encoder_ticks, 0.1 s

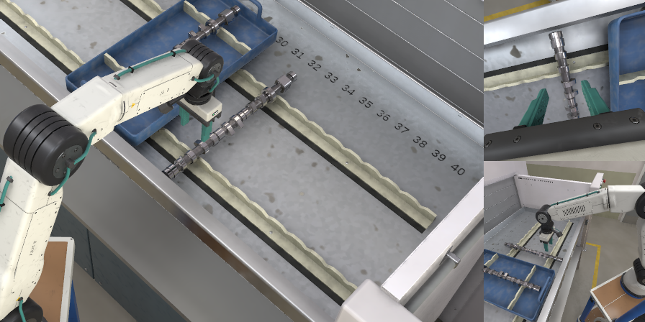R joints -49 20 93 0 68 4, 627 422 141, 0 0 -100, -71 70 0, 56. Camera 563 -724 1632, 9 57 -81, 100 -4 9
1489,2274,3101,2046,2818,2091,56

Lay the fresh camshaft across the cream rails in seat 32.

1491,2255,3118,2046,2823,2090,56
